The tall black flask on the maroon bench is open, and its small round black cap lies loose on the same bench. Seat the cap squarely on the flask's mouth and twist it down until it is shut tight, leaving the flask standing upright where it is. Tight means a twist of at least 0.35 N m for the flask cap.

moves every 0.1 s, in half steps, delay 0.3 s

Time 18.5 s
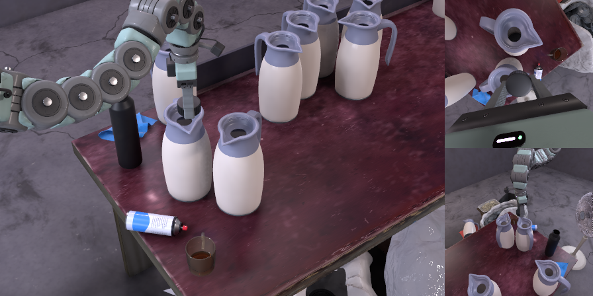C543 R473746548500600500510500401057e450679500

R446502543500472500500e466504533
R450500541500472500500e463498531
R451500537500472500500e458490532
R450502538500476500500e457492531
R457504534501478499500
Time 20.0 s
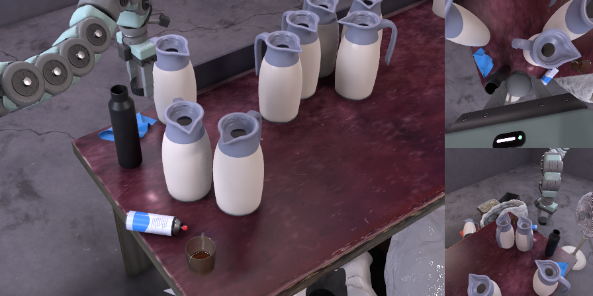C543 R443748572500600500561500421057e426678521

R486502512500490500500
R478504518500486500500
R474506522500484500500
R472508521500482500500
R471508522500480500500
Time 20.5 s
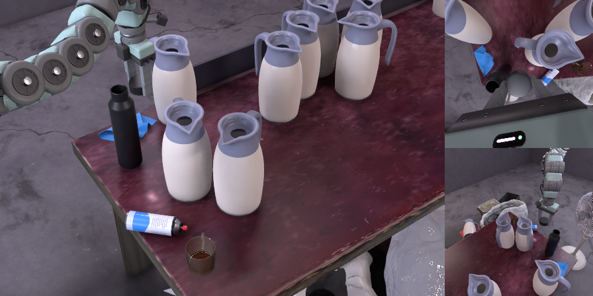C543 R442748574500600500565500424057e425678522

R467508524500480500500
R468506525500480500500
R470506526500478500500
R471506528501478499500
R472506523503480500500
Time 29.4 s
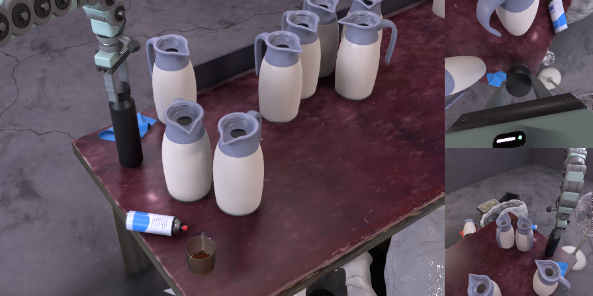C543 R425764589500600500462500407057e402665544

R497510492500540500500
R497510492499540501500
R497510492499540501500
R497510492499540501500
R496510493497540500500
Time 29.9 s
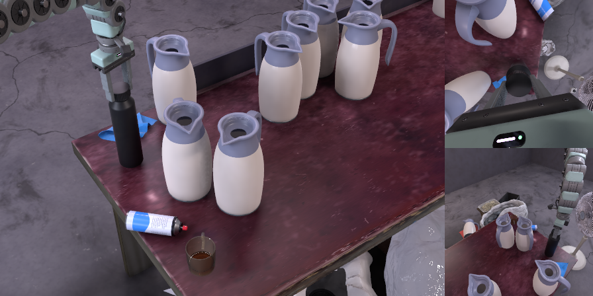C543 R425764588500600501432501427057e402664544

R496510493497540500500
R496510493499540501500
R496510493499540501500
R494512495499540501500
R496512496499540501500
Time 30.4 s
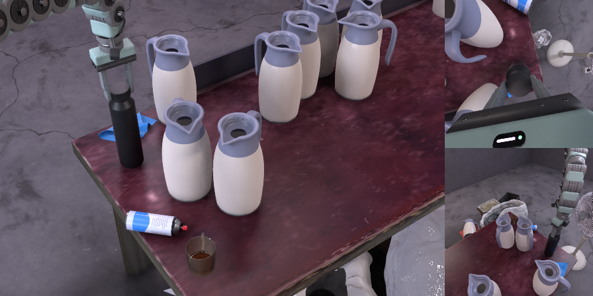C543 R425764588501600501410501455057e402663544

R497510494499540501500
R497510494499540501500
R497510494499540501500
R496510496499540501500
R496510496500540503500
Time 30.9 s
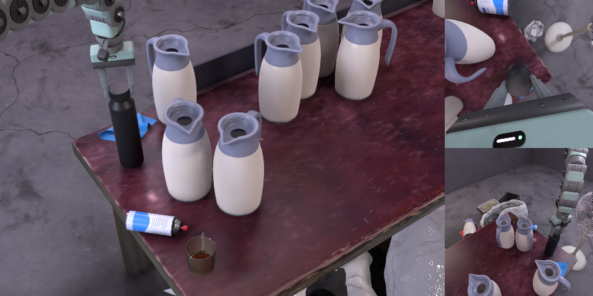C543 R425764588501600501400501490057e402663544

R494510495500536503500
R493510496500524503500
hold
hold
hold
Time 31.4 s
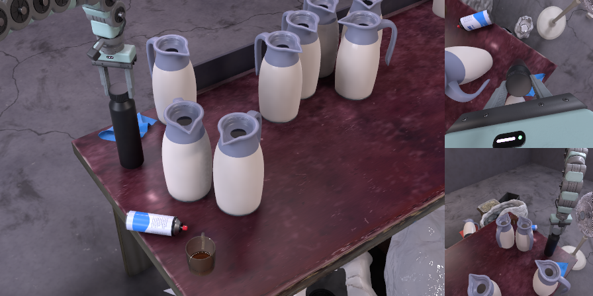C543 R425764588501600501403501524057e402663544

R494510495499516501500
R494510495499532501500
R496510496500538503500
R497512497500538503500
R496512499500540503500
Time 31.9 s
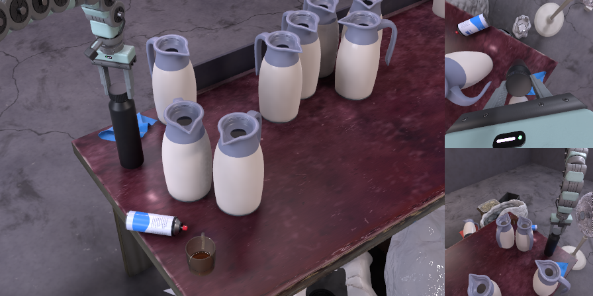C543 R425764588501600500406501533057e402663544

R494512497500540503500
R493512496501540501500
R493512496501540501500
R493512496500540503500
R494512497500540503500
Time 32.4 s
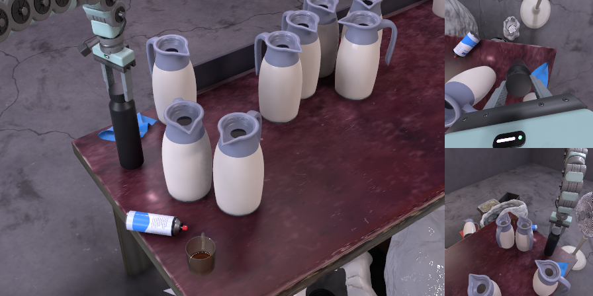C543 R425764587501600500423501564057e403663544

R496512496500540503500
R494512497499538501500
R496512496499538501500
R496512496501540501500
R497512497501540501500
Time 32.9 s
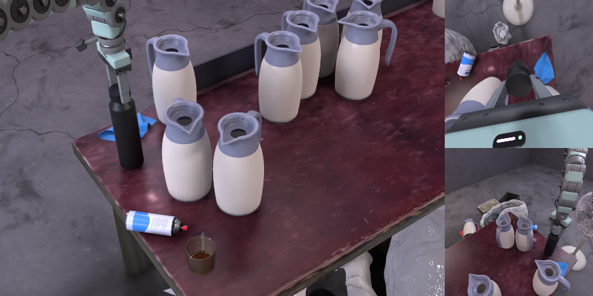C543 R426764587501600500451500587057e403663544

R496512499500538500500
R496512499500524500500
hold
hold
hold
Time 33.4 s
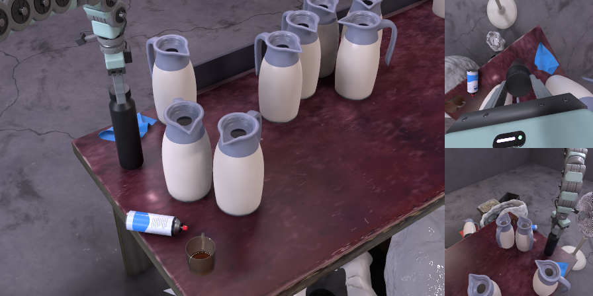C543 R426764587501600500483500598057e403663544

R497514497500516500500
R499514499500532500500
R497514497501538501500
R497514497501538501500
R494514497500540500500
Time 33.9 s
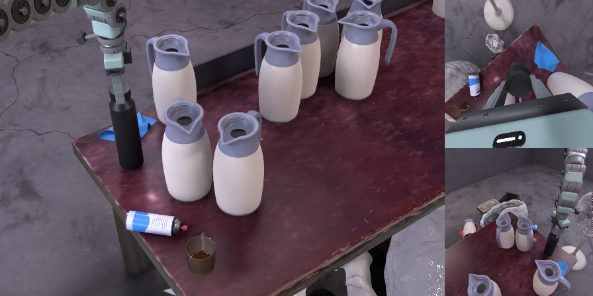C543 R426764587500600500491500600057e403663544

R494514497500540500500
R494514497501538501500
R497514497501538501500
R494516497500540500500
R494516497500540500500
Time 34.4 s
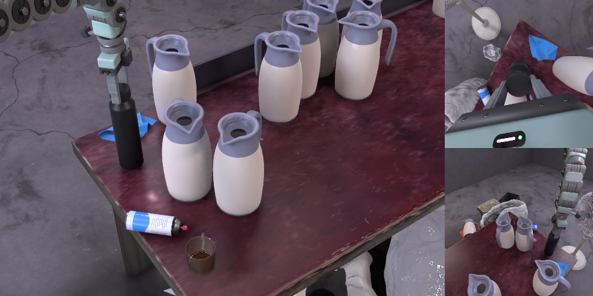C543 R426764587501600500526500596057e403663544

R496516496501538501500
R496516496501536501500
R494516497501524501500
hold
R497516497500502500500
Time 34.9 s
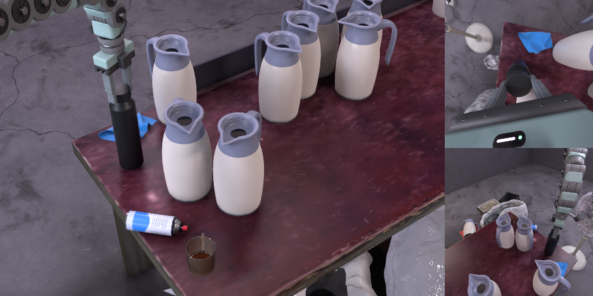C543 R426764587500600500558500582057e403663544

hold
hold
R497514497500516500500
R497514497500532500500
R500514497500540500500
R501516496500540500500
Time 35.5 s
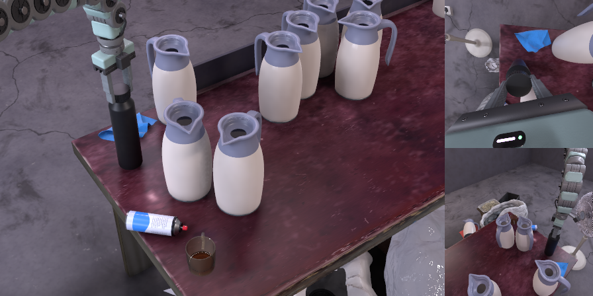C543 R425764587500600500564500577057e403663544

R500516494500540500500
R498516493499540501500
R498516493499542501500
R498516493500538500500
R496516493499524501500
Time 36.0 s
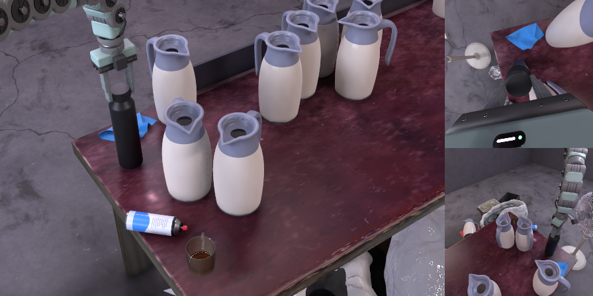C543 R425764588500600500585500553057e403663544

R497516494499510501500
hold
hold
R497516494500518500500
R497516494500532500500
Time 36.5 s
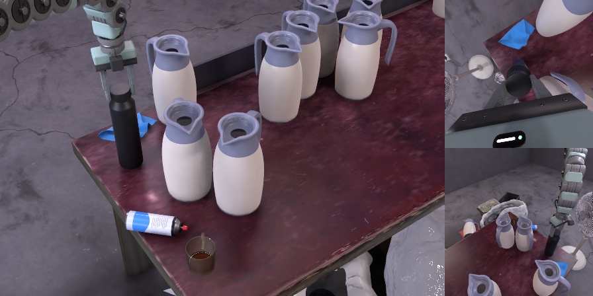C543 R425764587500600500595500530057e403663544

R497516494499538501500
R498516496499540501500
R498516493499540501500
R498516493500540500500
R498516490500540500500
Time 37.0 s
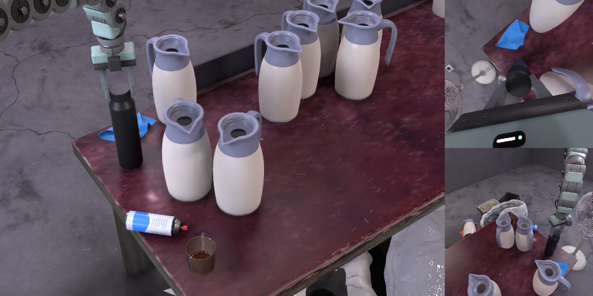C543 R425764588500600500599500513057e403663544

R497516492499536501500
R497518494499522501500
hold
hold
R498512496
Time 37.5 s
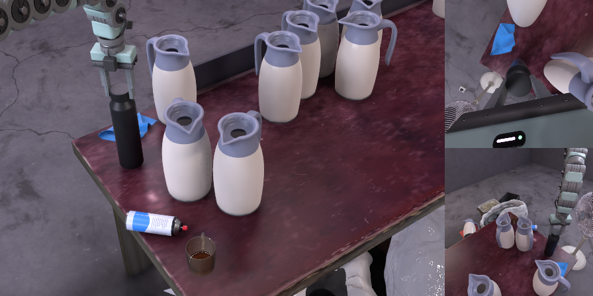C543 R426764587500600500598500478057e403663544

R497508497
R500504500
R500500503499500501516
hold
R500500500
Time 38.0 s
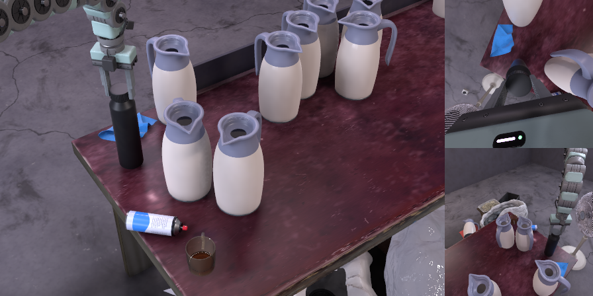C543 R425764587500600500597500475057e403663544

hold
hold
hold
R500500500500496500500
R500500500500478500500
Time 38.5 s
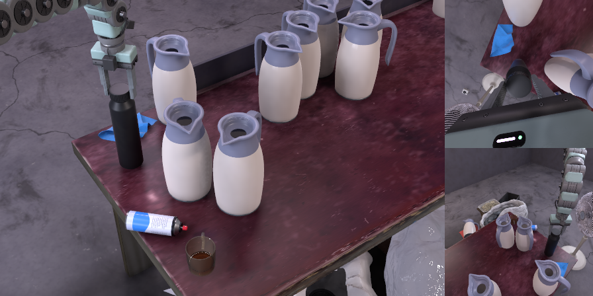C543 R426764588500600500597500475068e404664545

R500500500500458500500e498504496
R500500500500438500500
R499502499500426500500
R500500500501418501500
R501500499500412500500e498508496
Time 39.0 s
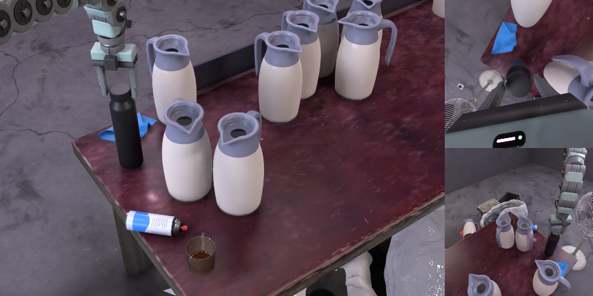C543 R426764588500600500600500491073e404664545

R501500499500406500500
R499502499500404500500
R502498504501406501500e503518491
R499498504500408500500
R500502500500414500500
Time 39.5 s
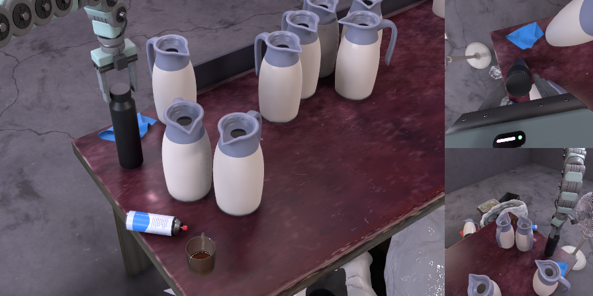C543 R425765587500600499578500562073e403665544

R499502499500420500500
R501500501500432500500
R499502499500444500500
R499502499501468501500
hold
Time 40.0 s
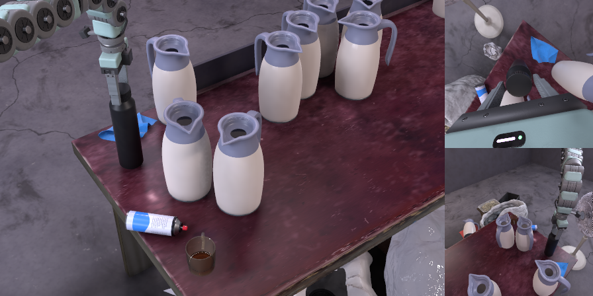C543 R426764588500600500508500600073e404672541

hold
hold
R501504501
R501506501499500499460
R501504501500500500460
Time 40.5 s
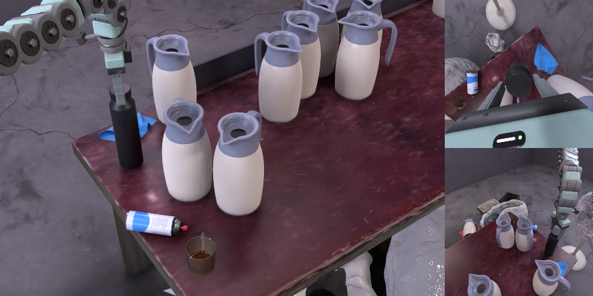C543 R425764588500600500482500598073e405676538

R500502500500500500460
R500500500
hold
R500500500500500500460
R500500500500500500460
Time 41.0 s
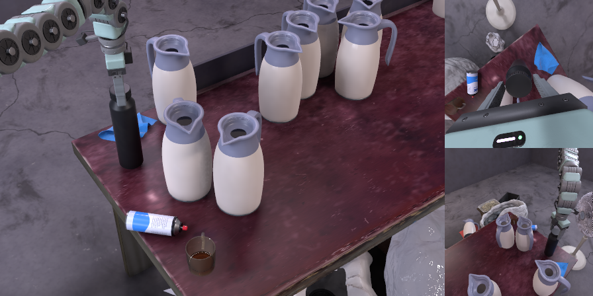C543 R426765588500600500482500598069e405676539

R500500500500500500490
R500500500500500500490
R500500500500500500490
hold
R500504500
R501506499
R500510497
R498514496
R500518494
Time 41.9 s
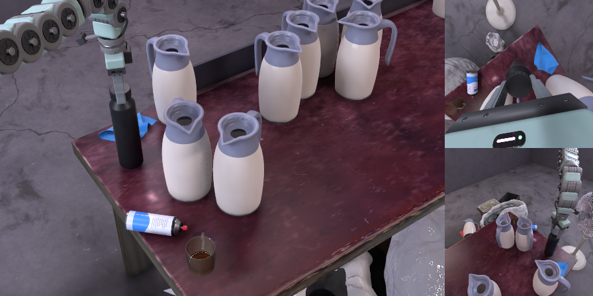C543 R425765588500600500482500598056e405676539

R500520492
R500524489
R500528489
hold
hold
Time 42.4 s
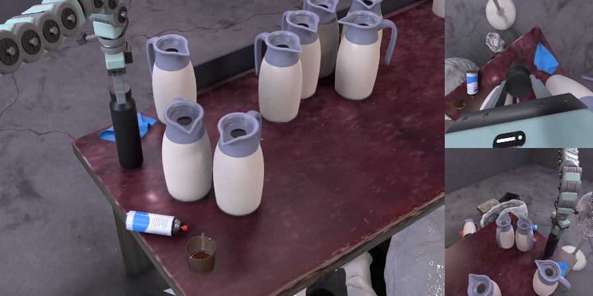C543 R426765588500600500482500598056e405676538

R497528489500508500500
R498528490500516500500
R498528490500522500500
R498528490500522500500
R497530489499522499500
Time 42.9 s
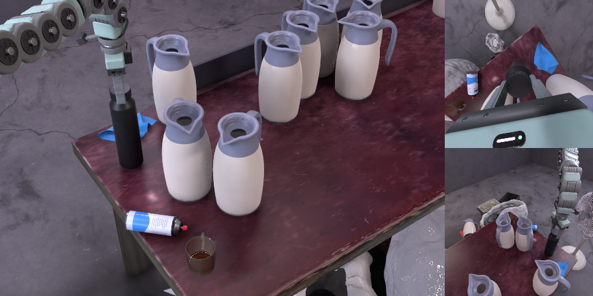C543 R425765588500600500485500599056e405676538

R498530487500524500500
R498530487499524499500
R497530486499522499500
hold
hold
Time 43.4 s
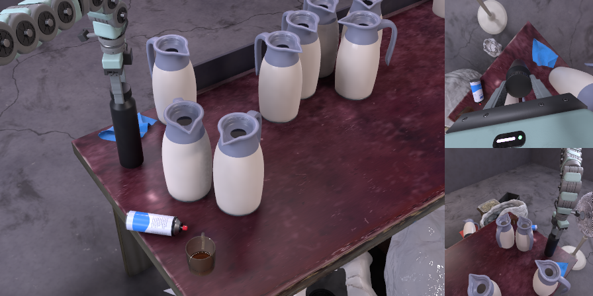C543 R426765588500600501504499600056e404673540

R495530487499504501500
hold
hold
R495530487499512501500
R494530486499520501500
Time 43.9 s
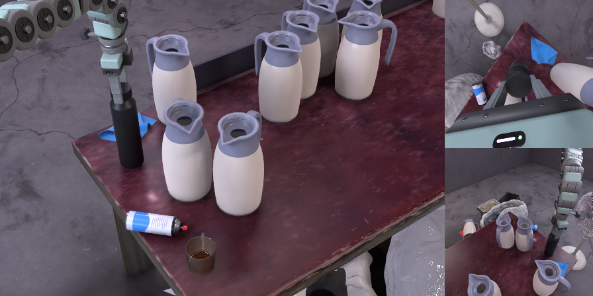C543 R426765588500600501511499599056e403671541

R495530485499522501500
R495530485499522501500
R495530485497524500500
R493530485497524500500
R495530485499522501500
